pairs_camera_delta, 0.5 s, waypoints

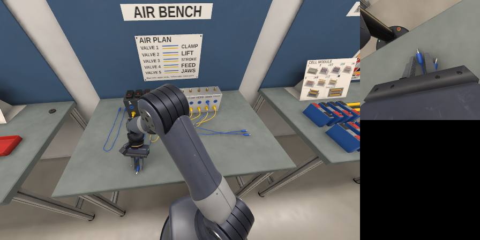R -213 240 658, -4 96 28, -100 -6 6, 26. Base. Camera 657, 0 -69 -72

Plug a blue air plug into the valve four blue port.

position x=+0 y=+0 z=+1 rotation rx=+0.5 ry=+0.0 rz=+0.0 grip=-26 | base forward=+0 left=+0 turn_left=+0.0
